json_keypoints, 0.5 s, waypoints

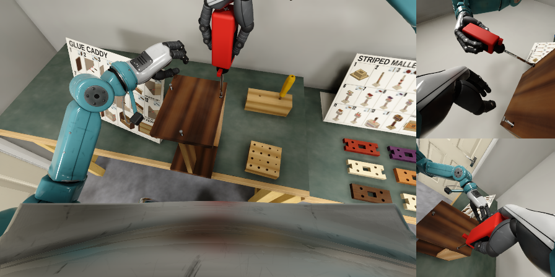R 432 -32 1245, 0 0 -100, 44 90 0, 35, tips 14 22 124, 21 71 125, 4 73 125. L 493 77 1145, 63 -42 -65, -32 62 -72, 21, tips 15 -29 124, 21 -64 126, 4 -65 125. Base. Head 0 62. Camera 94 0 1479, 47 0 -88, 0 -100 0
{"right": {"points": [431.6, -31.7, 1364.6, 419.6, -56.7, 1244.7, 443.8, -6.9, 1244.6], "thumb": [14.2, 21.6, 124.0], "index": [21.4, 71.0, 124.9], "middle": [4.0, 72.9, 125.0]}, "left": {"points": [417.0, 127.6, 1222.5, 486.3, 89.6, 1130.0, 499.4, 64.4, 1159.1], "thumb": [15.2, -29.0, 124.3], "index": [21.0, -64.5, 125.5], "middle": [4.4, -65.0, 125.2]}, "base": [0.0, 0.0, 0.000], "head": [0.000, 1.084]}

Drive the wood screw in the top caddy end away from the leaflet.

{"right": {"points": [433.5, -33.2, 1355.8, 424.4, -50.5, 1235.8, 442.0, -15.8, 1235.8], "thumb": [23.6, 68.3, 103.2], "index": [19.9, 40.8, 113.4], "middle": [5.0, 53.9, 118.8]}, "left": {"points": [418.8, 126.9, 1222.2, 488.0, 89.1, 1129.4, 501.3, 63.6, 1158.9], "thumb": [14.8, -28.3, 124.7], "index": [21.0, -64.4, 125.6], "middle": [4.5, -64.8, 125.2]}, "base": [0.0, 0.1, 0.000]}
